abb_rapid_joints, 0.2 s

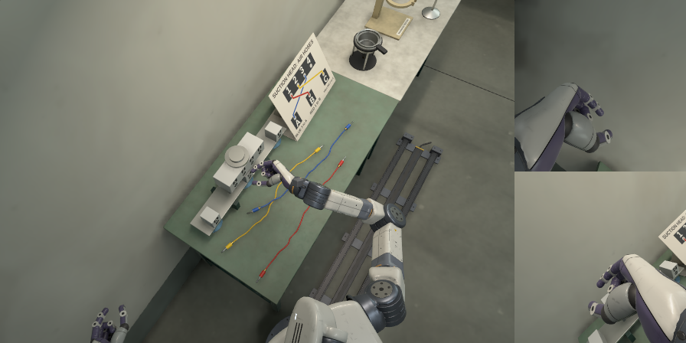R joints 51 39 -34 122 36 -60 104, 595 -80 437, 38 86 -35, 92 -37 8, 15, tips 15 25 124, 15 68 126, 6 44 74, -10 40 66, -22 39 59. L joints -37 71 99 142 70 -90 121, 363 434 568, 89 -30 -33, -31 -95 2, 15, tips 15 -25 124, 15 -68 125, 6 -44 74, -10 -40 66, -21 -39 60. Torso joints 749. Base. Camera 86 80 1549, 42 -14 -90, -44 -89 -7
T_ROB_R: MoveAbsJ [50.7,39.3,-34.2,121.9,36.2,-60.5,104.5], vmax, fine, tool0;
T_ROB_R: g_MoveTo 15.2;
T_ROB_R: Set_thumb [14.8,25.5,124.4];
T_ROB_R: Set_index [15.0,67.7,125.6];
T_ROB_R: Set_middle [6.2,43.6,74.2];
T_ROB_R: Set_ring [-9.9,40.3,65.8];
T_ROB_R: Set_little [-21.5,39.3,59.5];
T_ROB_L: MoveAbsJ [-37.3,71.3,99.5,141.8,70.4,-90.2,120.6], vmax, fine, tool0;
T_ROB_L: g_MoveTo 15.3;
T_ROB_L: Set_thumb [15.1,-25.4,124.4];
T_ROB_L: Set_index [15.2,-67.7,125.3];
T_ROB_L: Set_middle [6.3,-43.7,74.1];
T_ROB_L: Set_ring [-10.0,-40.3,66.2];
T_ROB_L: Set_little [-21.3,-39.0,59.7];
Set_torso [749.4];
Set_base [0.0,0.0,0.0];

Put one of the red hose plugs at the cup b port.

T_ROB_R: MoveAbsJ [46.2,39.6,-35.6,120.7,40.3,-58.4,93.7], vmax, fine, tool0;
T_ROB_R: g_MoveTo 15.1;
T_ROB_R: Set_thumb [14.7,25.6,124.7];
T_ROB_R: Set_index [14.5,68.0,125.5];
T_ROB_R: Set_middle [6.1,43.6,73.9];
T_ROB_R: Set_ring [-9.9,40.3,65.9];
T_ROB_R: Set_little [-21.3,39.3,59.6];
T_ROB_L: MoveAbsJ [-37.3,71.1,99.4,142.0,70.3,-90.1,120.6], vmax, fine, tool0;
T_ROB_L: g_MoveTo 15.4;
T_ROB_L: Set_thumb [14.6,-25.4,124.0];
T_ROB_L: Set_index [14.9,-68.1,125.3];
T_ROB_L: Set_middle [6.2,-43.6,74.2];
T_ROB_L: Set_ring [-10.0,-40.4,65.8];
T_ROB_L: Set_little [-20.7,-38.9,59.3];
Set_torso [750.5];
